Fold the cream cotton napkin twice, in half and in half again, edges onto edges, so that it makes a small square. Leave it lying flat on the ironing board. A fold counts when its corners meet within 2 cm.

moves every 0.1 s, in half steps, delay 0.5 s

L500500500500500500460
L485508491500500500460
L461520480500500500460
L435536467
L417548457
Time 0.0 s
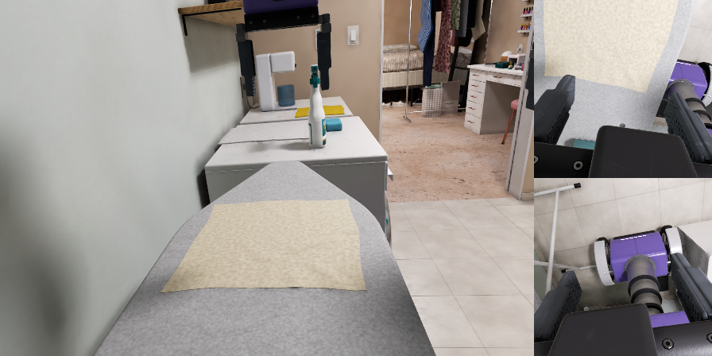C521 R610530377500600500599500490094e648447317 L507515377500600500600500490094e532446307

L408556451500502500460
L410560451500502502460
L412564452500500502474
L413568454
L417574457
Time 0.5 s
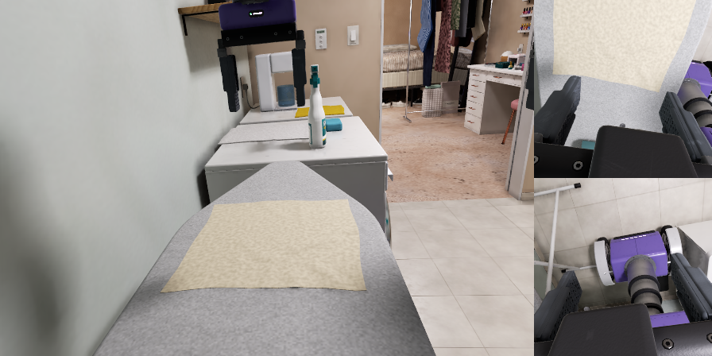C521 R611530377500600500599500490094e648447317 L494522370500600500600500490069e529447306

L422582460
L432590464500502500500
L441596468
L458590477
L476572489
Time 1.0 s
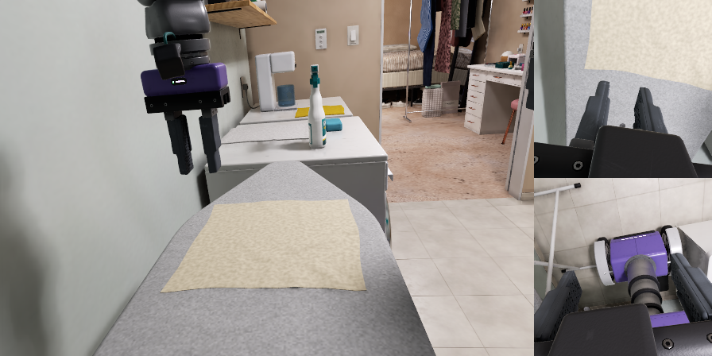C521 R611530377500600500599500490094e648447317 L471540358500600500599500490028e521454309

L493544496
L500518500
hold
L500500500
hold
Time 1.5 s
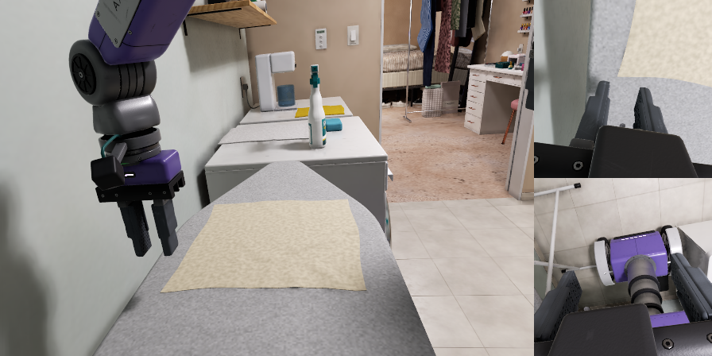C521 R610530377500600500599500490094e648447317 L457564350501600500599499489028e510466314

L502502500
L504506501500502500500
L504510501500504498500
L504510501500504498500
L506510499500504498500
L506510499500504498500
L506510501498504498500
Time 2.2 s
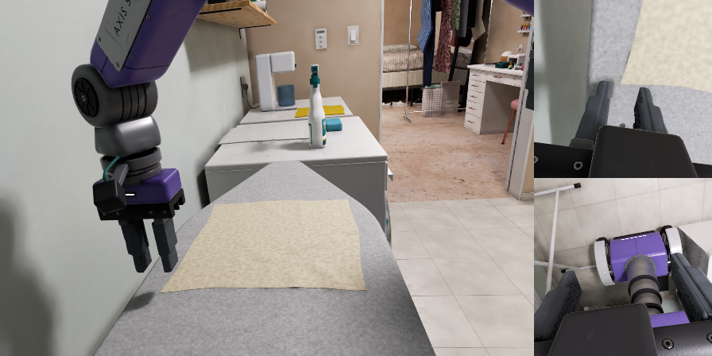C521 R611530377500600500599500490094e648447317 L457566350500600500599500489028e509467315

L504510501498504498500
L504510501500504498500
L502512498
L502512500
L500512500
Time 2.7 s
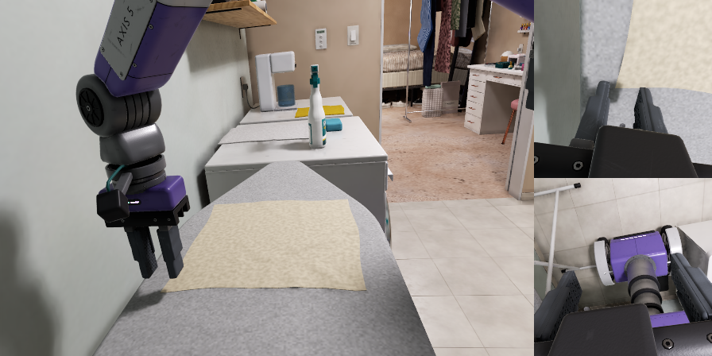C521 R611530377500600500599500490094e648447317 L458569350502600500599498485028e508469315

L500512500
L500512500
L500510500
L500510500
L500512500
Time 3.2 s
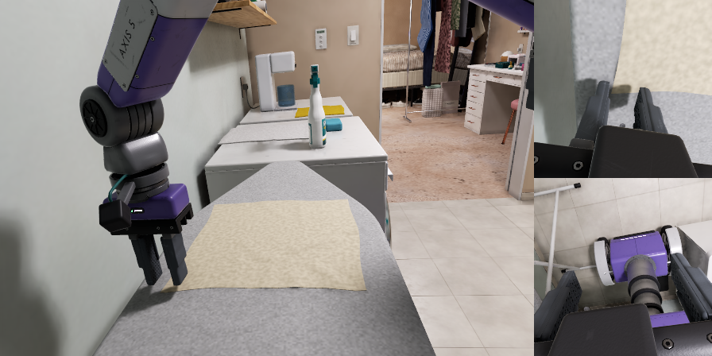C521 R611530377500600500599500490094e648447317 L459572350503600500598497483028e508470316

L500512500
L500512500
L500500500
hold
hold
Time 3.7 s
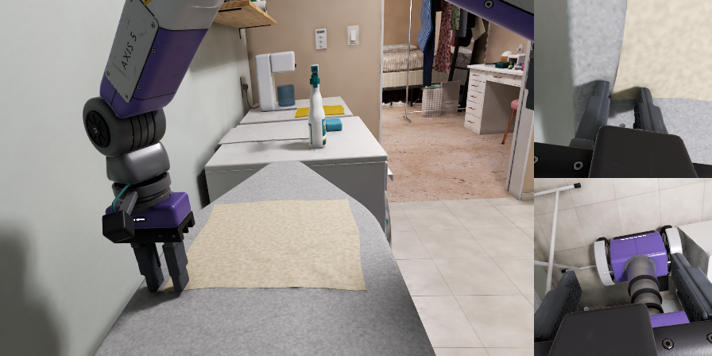C521 R611530377500600500599500490094e648447317 L459575350503600500598497483028e507472316

hold
hold
hold
L506502499499500496478
L513504498499500494500
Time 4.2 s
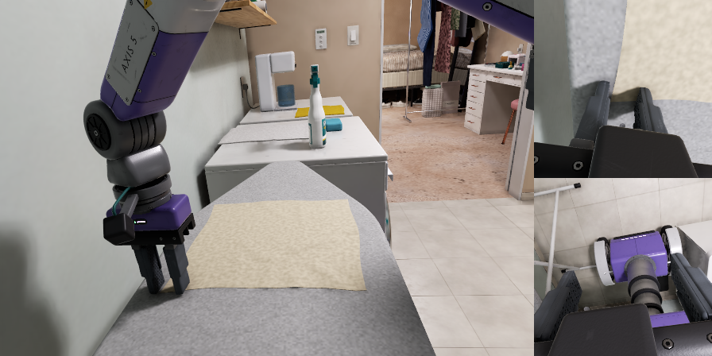C521 R610531377500600500599500490094e648447317 L459576350503600500598497483028e507472316

L516504499499500494500
L516506499
L512504500499500496500
L504504499498500498497
hold
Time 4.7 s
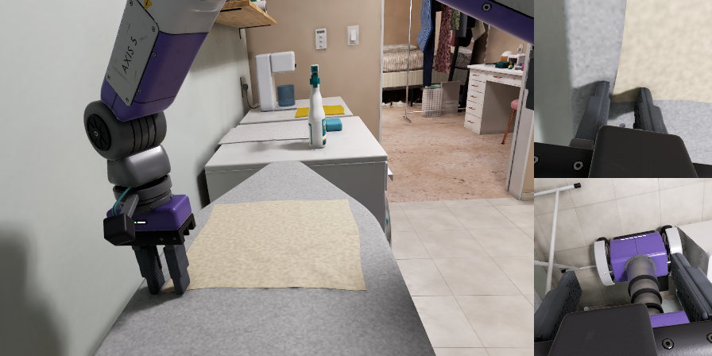C521 R611530377500600500599500490094e648447317 L460576350504600499598496483029e507472316

L502502498500500500504
L509486498501500504500
L517466497500500508500
L535440497502500511500
L550432494502498509500
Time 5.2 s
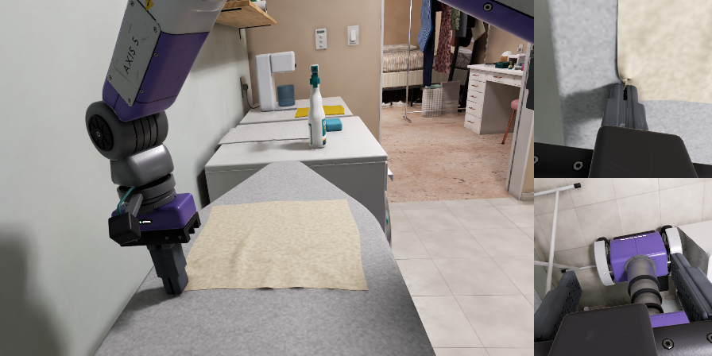C521 R611530377500600500599500490094e648447317 L462575350507600499598493483002e507472316

L538454495
L513484498500500502500
hold
hold
hold
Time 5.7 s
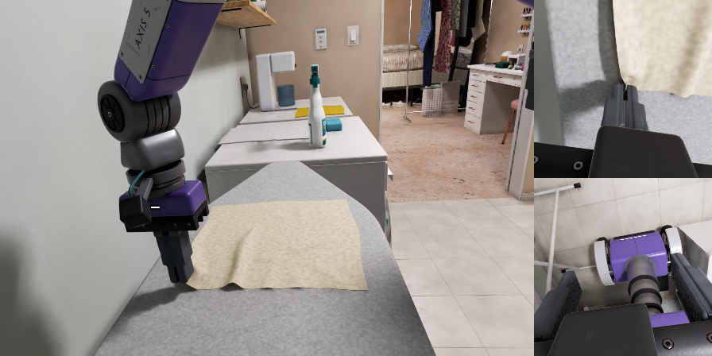C521 R611530377500600500599500490094e648447317 L468567349501600500599499483002e515460312

hold
hold
hold
hold
hold
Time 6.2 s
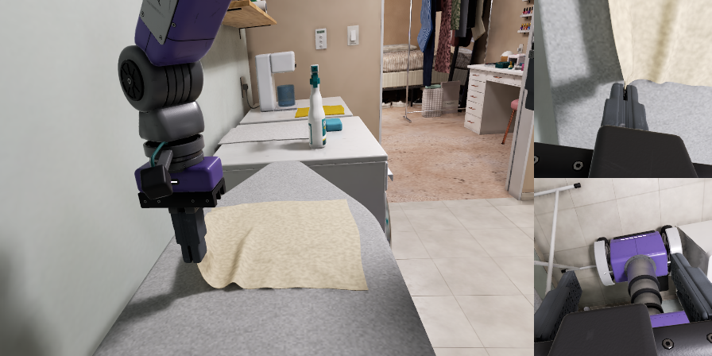C521 R611530377500600500599500490094e648447317 L471563349500600500599500483002e516458311

hold
L531480496500498500500
L563462492
L588460489500496500500
L600472488
L604490488500496500500
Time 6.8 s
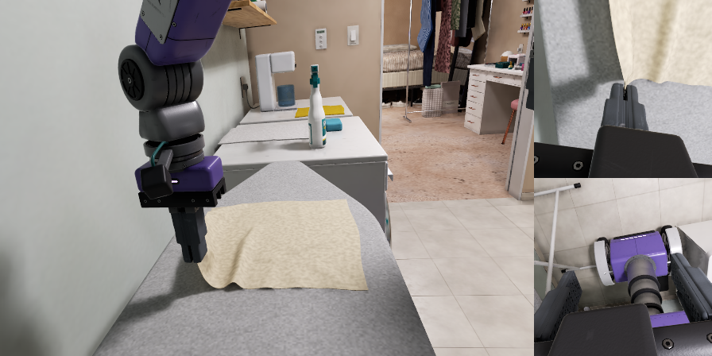C521 R611530377500600500599500490094e648447317 L471563349500600500599500483002e516458311

L604506488500496498500
L602524490498496498500
L598540489498496500500
L587560491
L573570492500498498500
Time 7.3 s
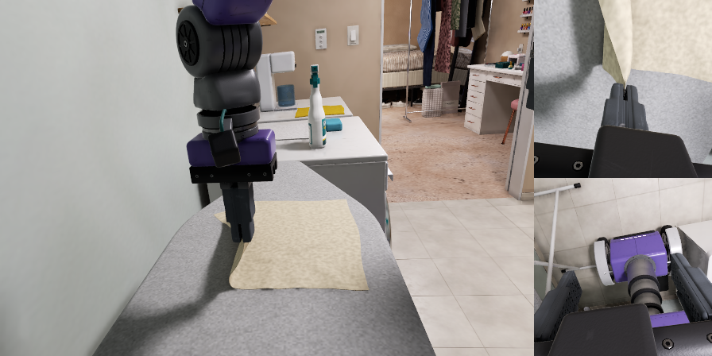C521 R611530377500600500599500490094e648447317 L494555346499600500599501487002e527447301

L548562493
L527544497
L511524498
L502508498
hold
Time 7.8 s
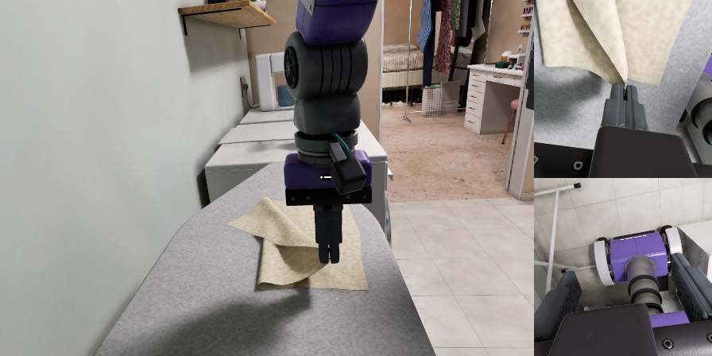C521 R611530377500600500599500490094e648447317 L518568343500600500599500490002e530446304

hold
L500500500500498500526
hold
L500500500500500500500
hold
hold
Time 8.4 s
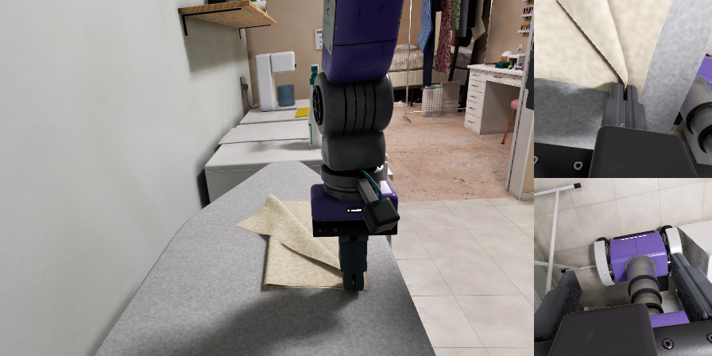C521 R611530377500600500599500490094e648447317 L522574343500600500599500490002e529449309

hold
hold
hold
L497492504
L495478507
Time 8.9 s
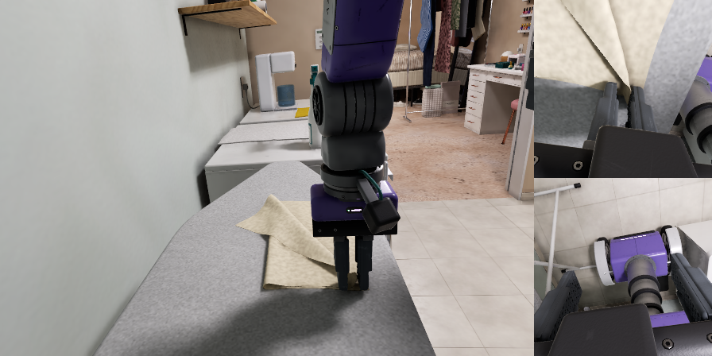C521 R611530377500600500599500490094e648447317 L522574343500600500600500490028e529448309

L480466527500498500500
L456462554500496500500
L440466574500494500500
L434478583500494500500
L432486586500494500500
L432494586500494500500
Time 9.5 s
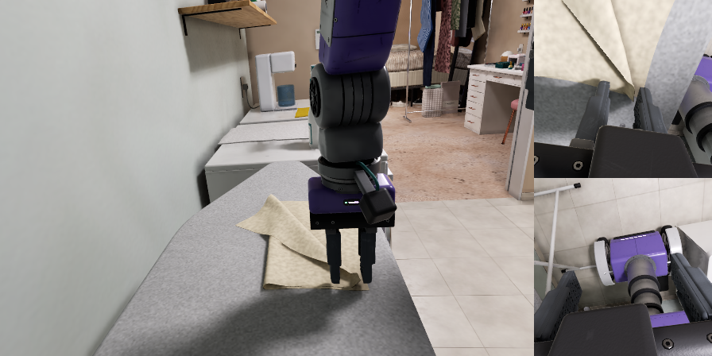C521 R611530377500600500599500490094e648447317 L520570345500600500600500491028e529447307

L432500586500494502500
L432504586502494502500
L432508586502494500500
L432512584500494500500
L440518574500494502500
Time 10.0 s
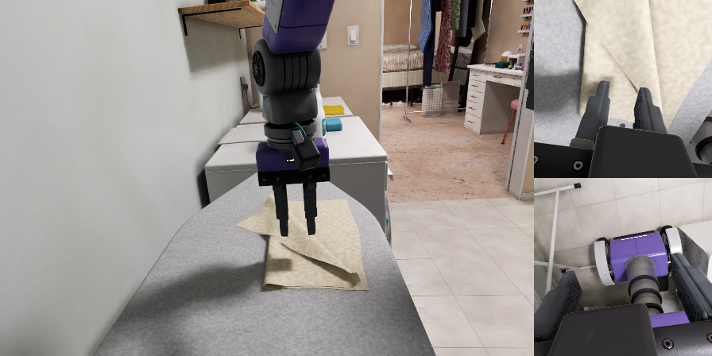C521 R611530377500600500599500490094e648447317 L503564367501600500600499497028e525455317

L456524554502496502500
L475520534
L489510514
hold
hold
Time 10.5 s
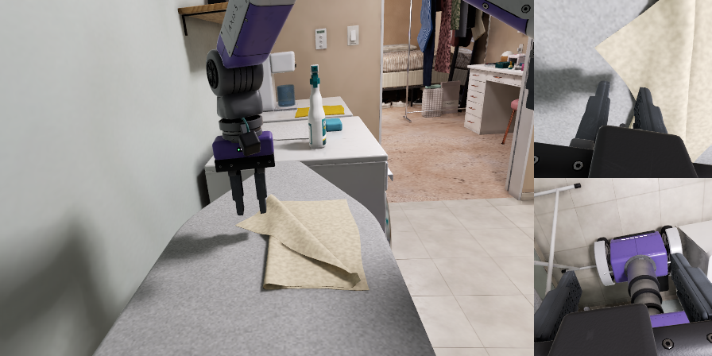C521 R610530377500600500599500490094e648447317 L485567390500600499600500502028e519473333

L495516497501498496500
L493532495502496492500
L495534497
L498524500
L502512500
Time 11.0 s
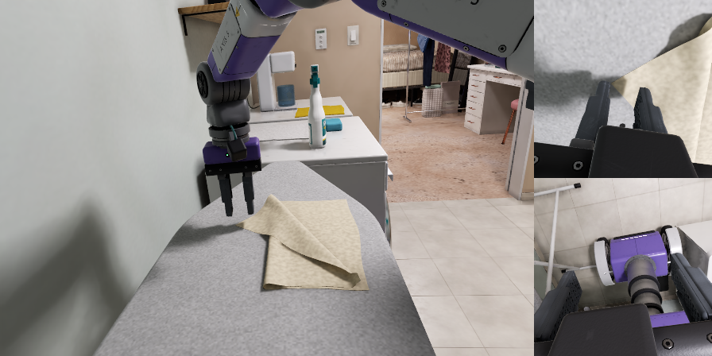C521 R611530377500600500599500490094e648447317 L482569394500600500600500503028e518479336

hold
L500504500
hold
hold
L506504499498500498478
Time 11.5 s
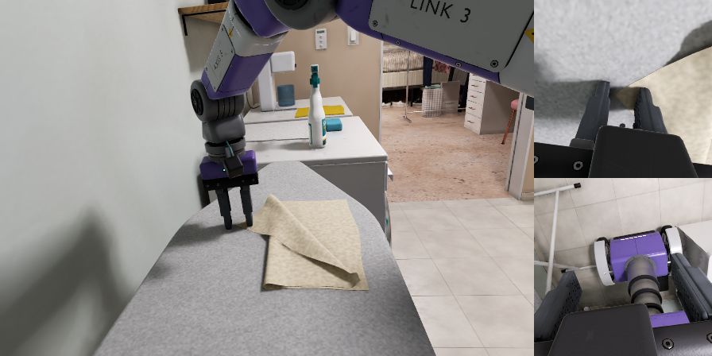C521 R611530377500600500599500490094e648447317 L481576393503600501600497504028e515483337

L514504501499500494500
L518504502
L518504502501500494500
L514504501
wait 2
L500502500
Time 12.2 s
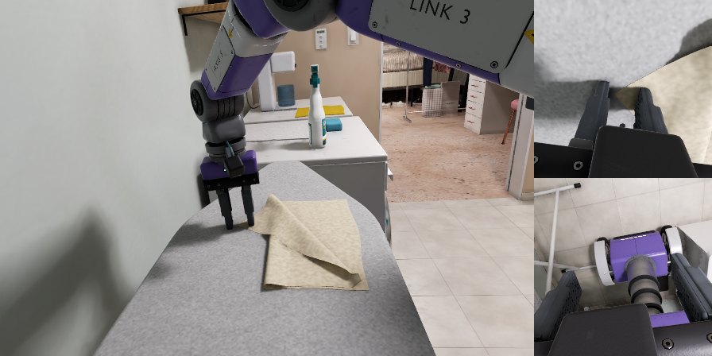C521 R610530377500600500599500490094e648447317 L482576393505600500600495505018e515483337

L504488501499498504500
L512466502498496508500
L527438507498490510500
L538428512498486510500
L527452507499490506500
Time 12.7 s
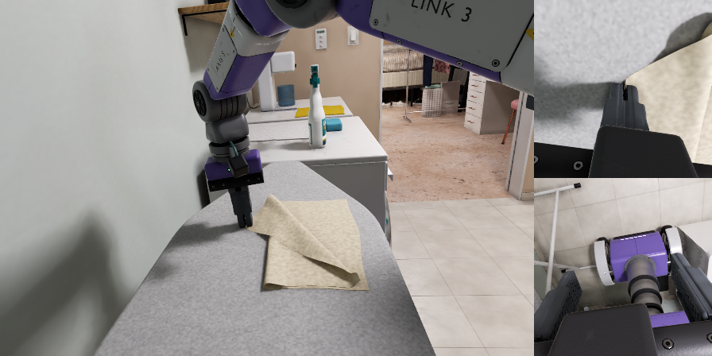C521 R611530377500600500599500490094e648447317 L484575393507600501600493505003e515483336

L510484502500496502500
hold
hold
hold
hold
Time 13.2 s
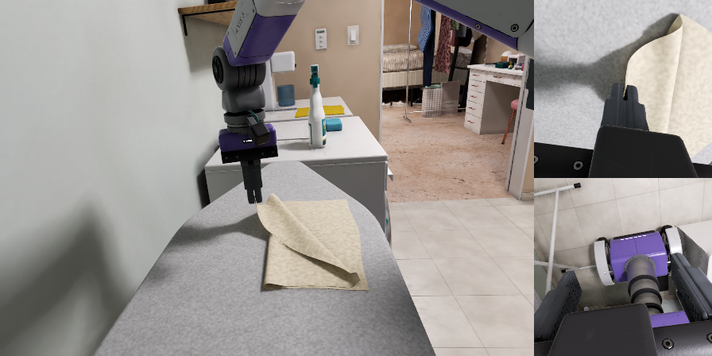C521 R611530377500600500599500490094e648447317 L490562395500600500599500513002e522472335

L525480509500490500500
L550458516500480500500
L573454521500472500500
L583466523500468500500
L587486526500466500500
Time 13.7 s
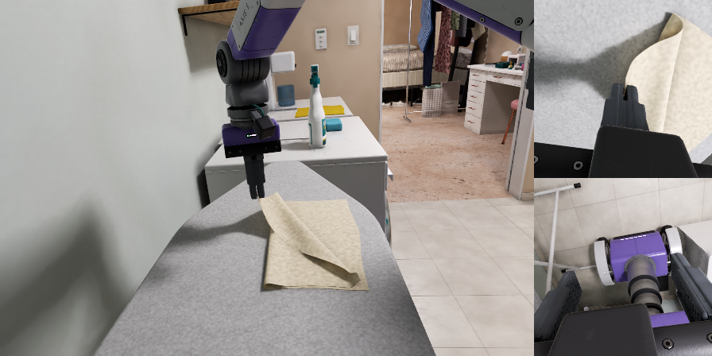C521 R611530377500600500599500490094e648447317 L491562395500600500599500513002e522472335

L587506526500466500500
L585530525500468500500
L581548524500470500500
L569566520500474498500
L556574517500478498500
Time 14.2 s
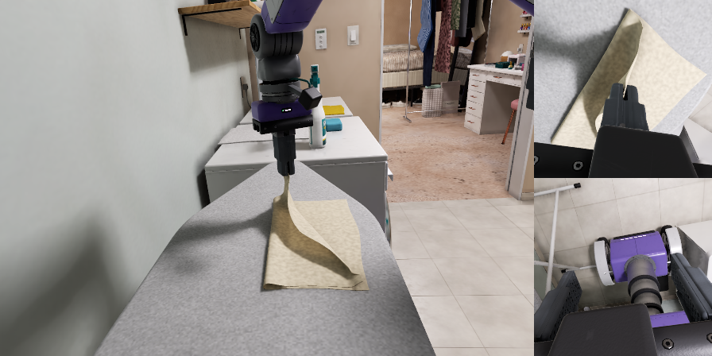C521 R611530377500600500599500490094e648447317 L509554401500600500593500538002e532465336

L536564511500486500500
L519546506500492500500
L508522502
hold
hold
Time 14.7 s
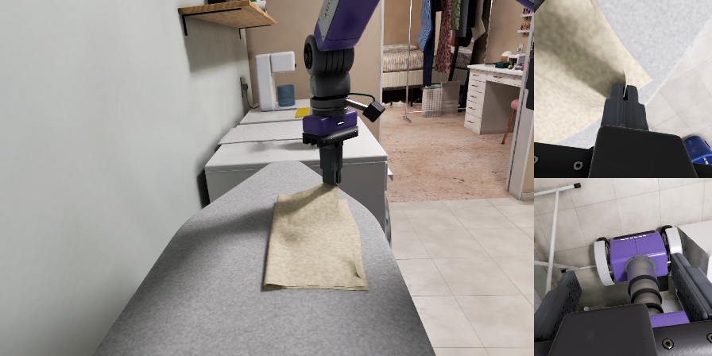C521 R611530377500600500599500490094e648447317 L529568406500600500579500561002e541469344

hold
L500500500502500500532
hold
hold
hold
hold
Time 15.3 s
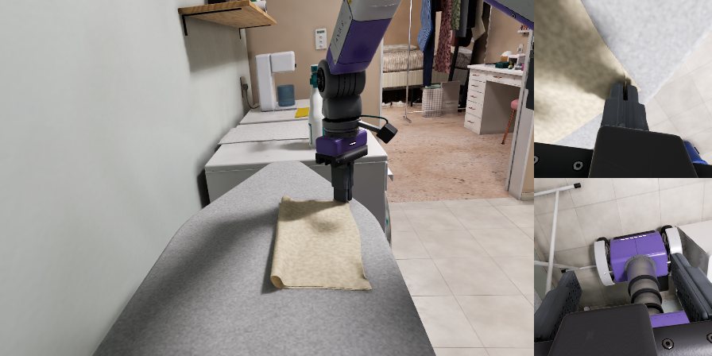C521 R611530377500600500599500490094e648447317 L532574407500600500577500563002e543472346

hold
L503500505
L516502513
L528506522
L530508524
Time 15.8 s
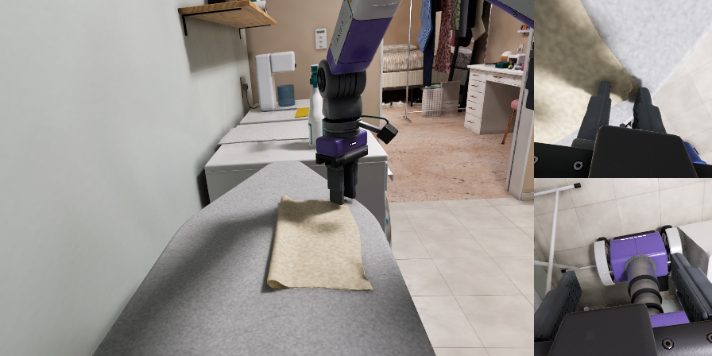C521 R611530377500600500599500490094e648447317 L532574407500600501577500564034e543472346

L523508519
L514508511
L507502505
L500484502500498500500
L487466502500488500500
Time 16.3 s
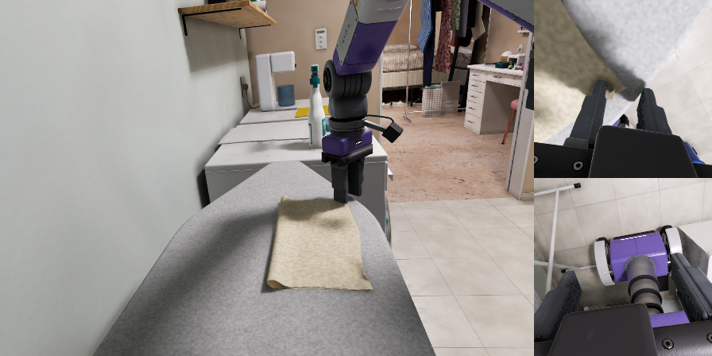C521 R611530377500600500599500490094e648447317 L536575411500600500577500564034e545475349

L465448499500468500500
L445448497500450500500
L435464499500442500500
L435486499500440500500
L437504498500442500500
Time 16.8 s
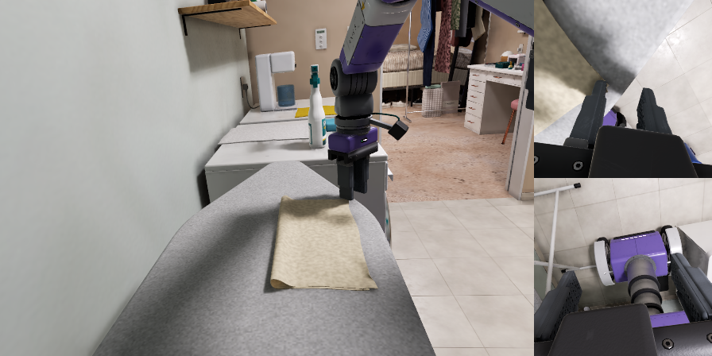C521 R611531377500600500599500490094e648447317 L537572413500600500575500566034e546474349

L441514498500446500500
L451522498500458500500
L467524500500472500500
L485514501500486500500
hold
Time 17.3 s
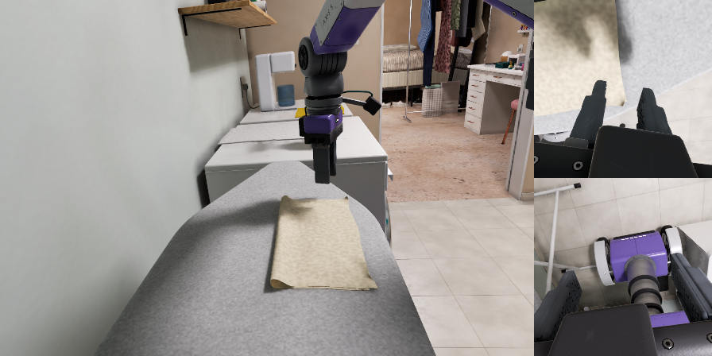C521 R611530377500600500599500490094e648447317 L521564412500600500532500595034e542474347

L500500500
hold
L498506498500504500500
L498524491496512501500
L498538487494518501500
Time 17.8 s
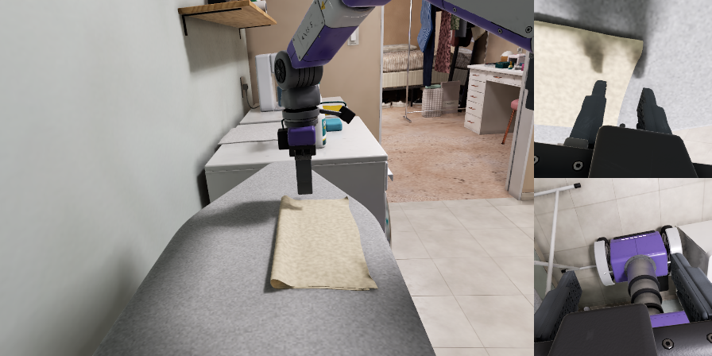C521 R611530377500600500599500490094e648447317 L514568412500600500510500600034e540479349

L499536494496514501500
L500524498
L500510500500500500500
hold
hold
L498504491496500501472
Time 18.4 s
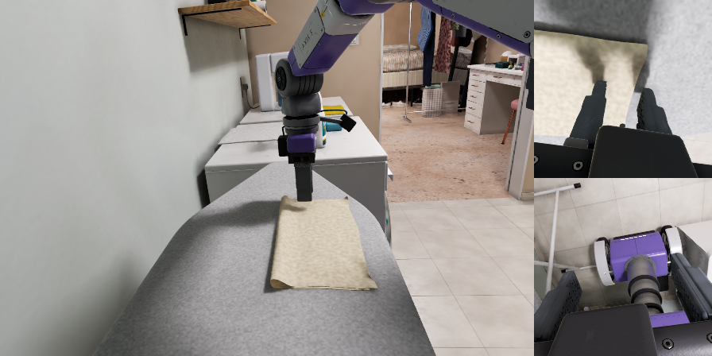C521 R611530377500600500599500490094e648447317 L513574411499600497519503598034e539482351

L497504483494500501500
L496504479494500501500
L494506478494498501500
hold
L497504493
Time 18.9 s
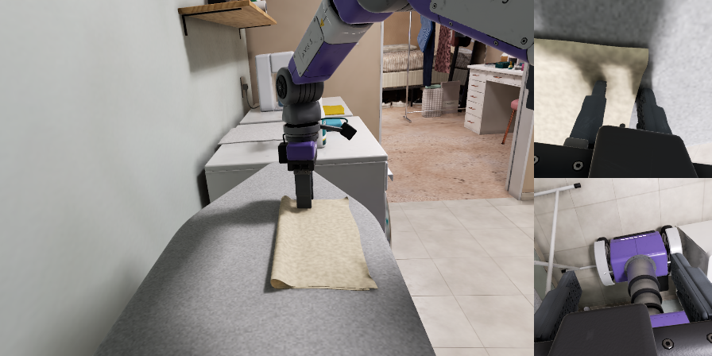C521 R611530377500600500599500490094e648447317 L513576410499600496520504598035e539482351

hold
L499502496
L500488490502500500497
L500466482506500499500
L497440467511500498500
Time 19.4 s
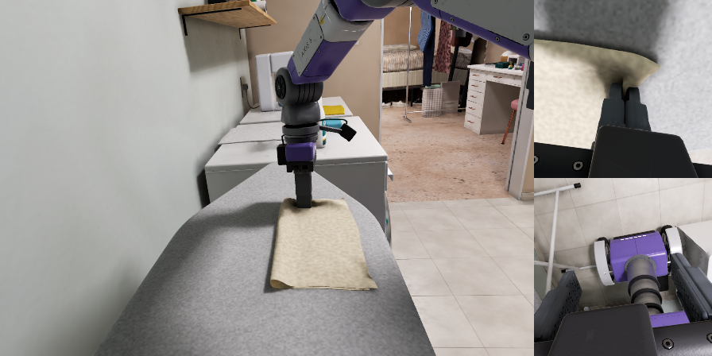C521 R611530377500600500599500490094e648447317 L513576407499600494519506598005e539481350

L495430452509500498500e486422438
L497454465
L498484487
L502500500500500500509
hold
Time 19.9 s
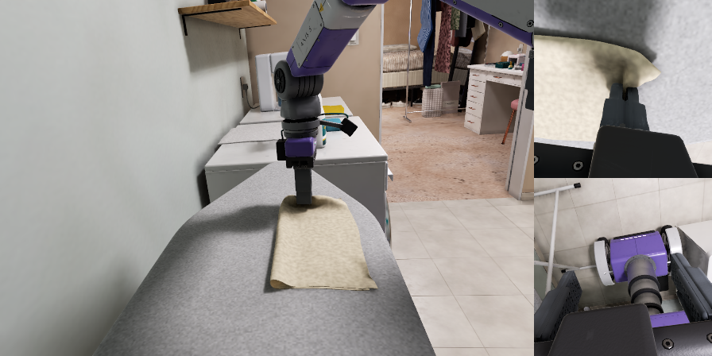C521 R611531377500600500599500490094e648447317 L512569403499600498519502598003e539472345

L500500500
hold
hold
hold
hold
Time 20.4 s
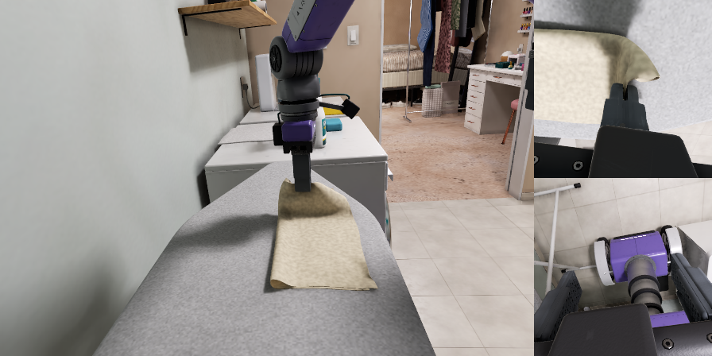C521 R611531377500600500599500490094e648448317 L512563399500600500519500598003e537466339

hold
L498480471
L495460442
L492456417
L491468404
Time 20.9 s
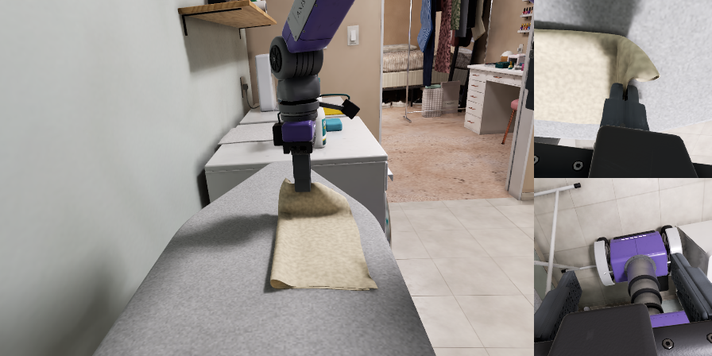C521 R611530377500600500599500490094e648447317 L512563399500600500519500598003e537466339

L492488398
L492506398
L491524400
L490540406
L492558419
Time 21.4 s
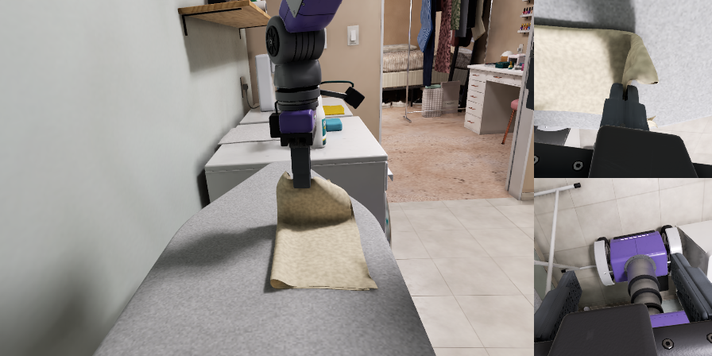C521 R611530377500600500599500490094e648448317 L510555382499600501519499598003e536454326

L493570431
L497562454
L499544475
L500522490
hold
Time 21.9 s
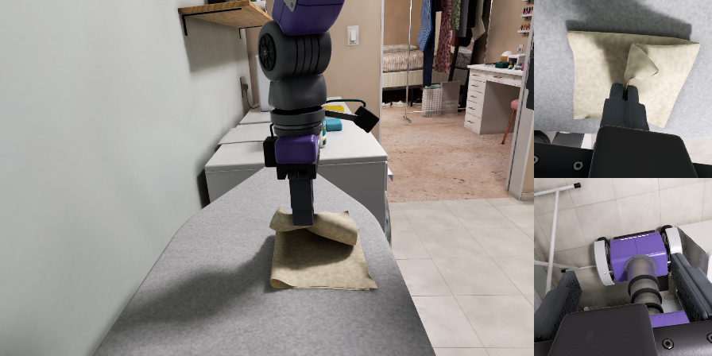C521 R611530377500600500599500490094e648448317 L508563357500600500519500598003e533448313

hold
hold
L500500500500500500533
hold
L500500500
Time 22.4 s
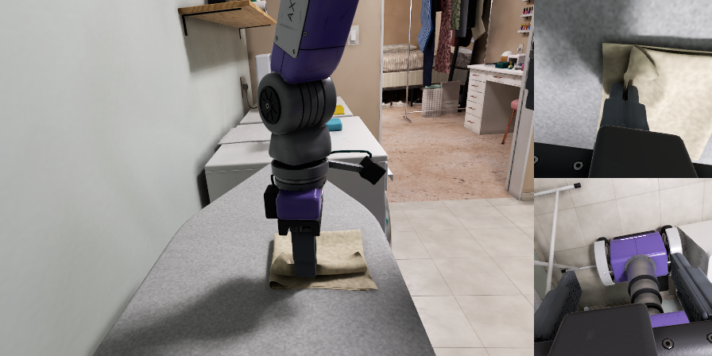C521 R611530377500600500599500490094e648447317 L507573350499600500519500598003e530451316

hold
hold
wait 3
L501500494
L509502477
L515504458
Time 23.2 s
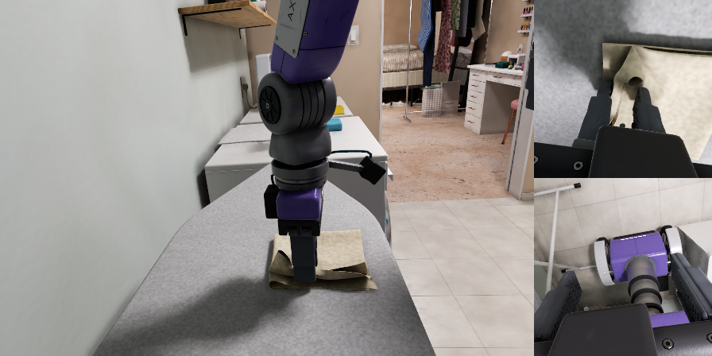C521 R611530377500600500599500490094e648447317 L507573350499600500519500598036e530451316

L517502446
L512494449
L495478474
L471470502
L448482524
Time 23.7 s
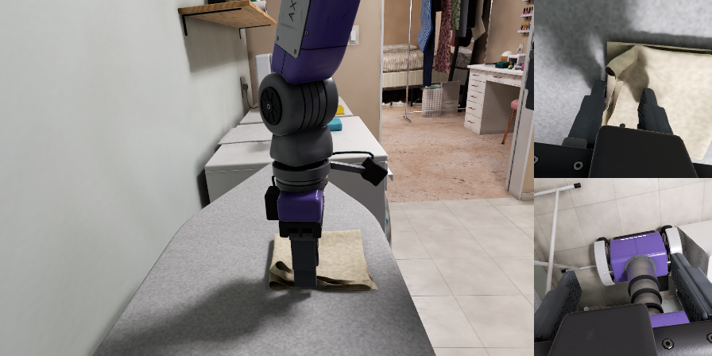C521 R611530377500600500599500490094e648447317 L509573347500600500519500598036e530450314

L443502529
L460520518
L481528502
L494528489
L499518485
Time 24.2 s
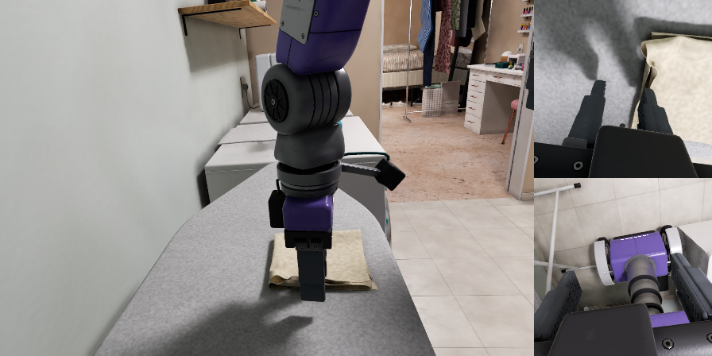C521 R611530377500600500599500490094e648447317 L506569340499600500519500598036e530448308

L502492490
L509462496
L529428500
L549408500
L567408499
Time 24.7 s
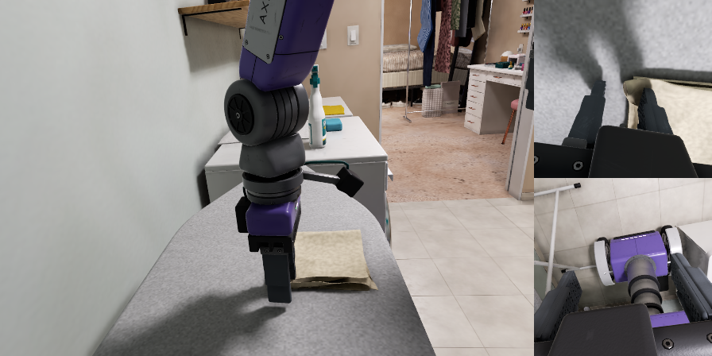C521 R611530377500600500599500490094e648447317 L499575342500600500519500598036e526452314

L580418500
L588426499
L588434499
L573450500
L553468500
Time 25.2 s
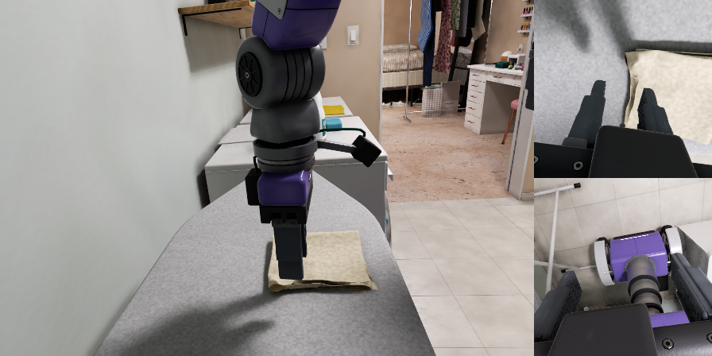C521 R611530377500600500599500490094e648448317 L507559341499600501519500598036e533443296

L527486499
hold
hold
hold
hold
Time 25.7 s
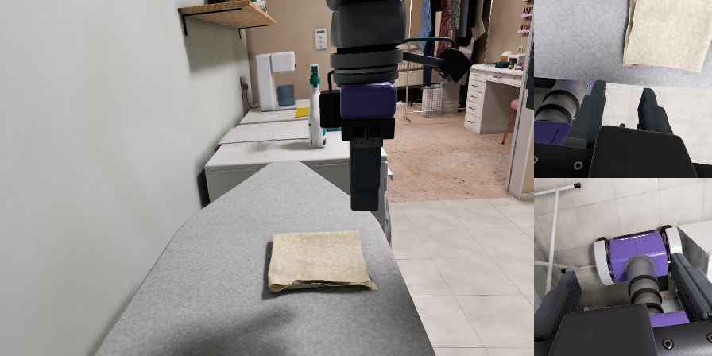C521 R611530377500600500599500490094e648448317 L527541341499600500519500598036e534441278

hold
hold
hold
hold
hold
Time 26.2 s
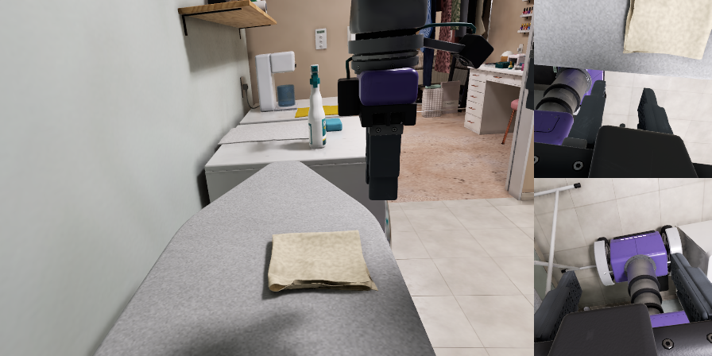C521 R611530377500600500599500490094e648447317 L529541341499600500519500598036e534441278

hold
hold
hold
hold
hold
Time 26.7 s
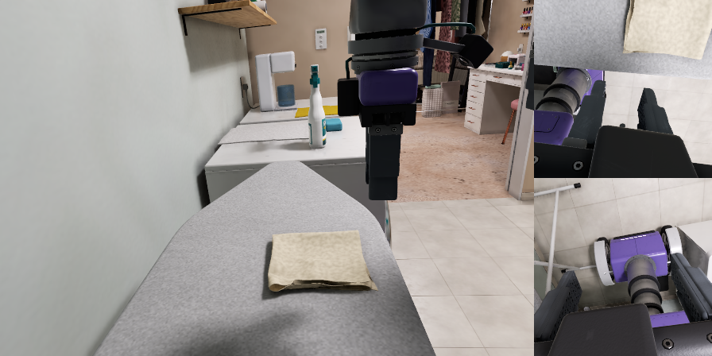C521 R611530377500600500599500490094e648447317 L529541341500600500519500598036e534441278

done
